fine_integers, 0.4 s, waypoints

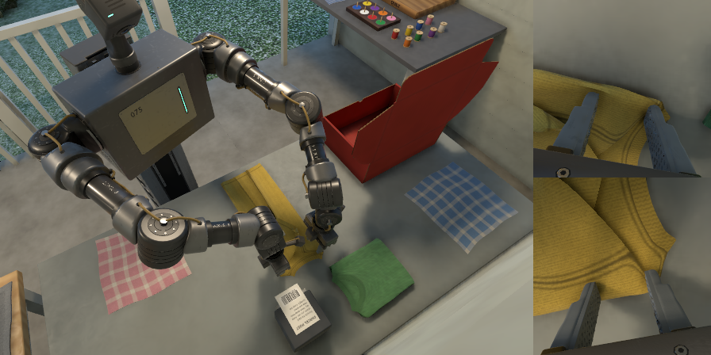R 581 -27 803, 3 10 -99, 95 -32 0, 44. L 630 109 802, -4 -11 -99, 95 -32 0, 45. Base. Camera 818 -278 1777, -41 41 -82, 75 66 -5
58056,-2746,80275,-25011,-17947,-1303,4401,62969,10874,80195,24931,17965,-1455,4492,0,0,0

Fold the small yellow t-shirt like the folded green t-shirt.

58109,-2752,79988,-25017,-17940,-1305,4401,62966,10845,79828,24936,17962,-1456,4492,8,0,5
